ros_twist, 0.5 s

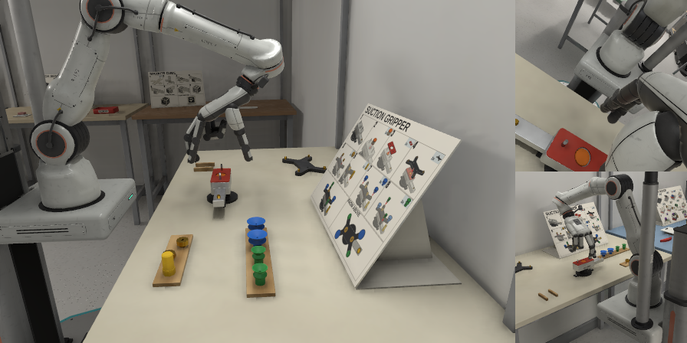R 483 2 979, -1 -3 -100, -100 0 1, 130, tips 22 -13 176, 30 144 178, 8 134 179, -14 57 93, -30 55 84. Base. Camera 559 -977 1253, 3 95 -31, 100 -4 -2

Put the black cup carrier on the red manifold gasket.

twist: {linear: {x: 0.014, y: 0.013, z: 0.001}, angular: {x: 0.00, y: 0.00, z: 0.17}}
gripper: {position: 0.136}
thumb: {thumb_x: -0.001, thumb_y: 0.004, thumb_z: 0.002}
index: {index_x: 0.003, index_y: -0.002, index_z: 0.000}
middle: {middle_x: 0.000, middle_y: 0.011, middle_z: 0.000}
ring: {ring_x: 0.000, ring_y: 0.000, ring_z: 0.000}
little: {little_x: 0.000, little_y: 0.000, little_z: 0.000}
cmd_vel: {linear: {x: 0.000, y: 0.000}, angular: {z: 0.000}}
